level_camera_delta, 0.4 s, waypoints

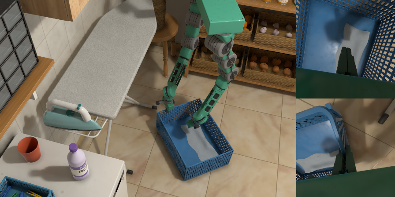R 143 2045 1633, -1 100 3, -38 -3 92, 5. L 311 2063 1514, -16 92 36, 92 0 39, 0. Base. Camera 2218, 0 76 65, 100 0 0

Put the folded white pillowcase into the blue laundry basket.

R512425468516499507495 L492503519500500500501
